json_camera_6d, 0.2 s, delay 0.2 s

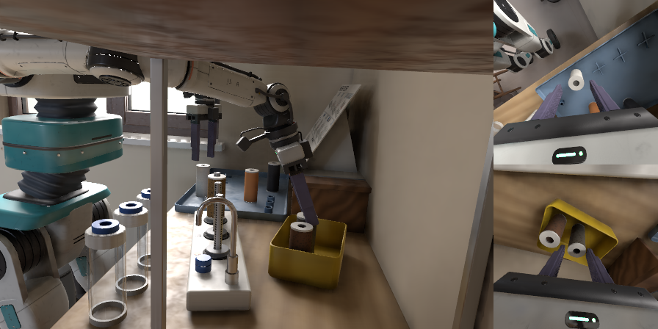R 135 108 796, 33 92 20, -1 -21 98, 54. L -143 -30 1211, -5 98 21, 52 -15 84, 70. Base. Camera 381, 5 -98 -21
{"right": {"position": [0.135, 0.108, 0.796], "rotation": [-0.945, 0.323, 0.061, -0.009, -0.212, 0.977], "gripper": 0.054}, "left": {"position": [-0.143, -0.030, 1.211], "rotation": [-0.852, -0.155, 0.501, 0.521, -0.151, 0.840], "gripper": 0.070}, "base": [0.000, 0.000, 0.000]}

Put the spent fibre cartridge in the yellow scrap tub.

{"right": {"position": [0.129, 0.043, 0.786], "rotation": [-0.946, 0.319, 0.061, -0.010, -0.215, 0.976], "gripper": 0.054}, "left": {"position": [-0.143, -0.031, 1.211], "rotation": [-0.852, -0.155, 0.501, 0.521, -0.151, 0.840], "gripper": 0.070}, "base": [0.000, 0.000, 0.000]}
